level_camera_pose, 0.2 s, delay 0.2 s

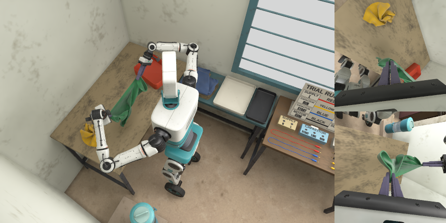R -281 1489 1203, -44 71 -56, -37 -71 -60, 7. L -460 1482 879, 1 87 49, -45 -43 78, 4. Base. Camera 2596, -4 85 52, 100 4 0
R430872551456571444463429440007 L385871470501587549455457578004 B500500500

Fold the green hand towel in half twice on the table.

R431867554456571445465430437000 L384866467505584554477449583006
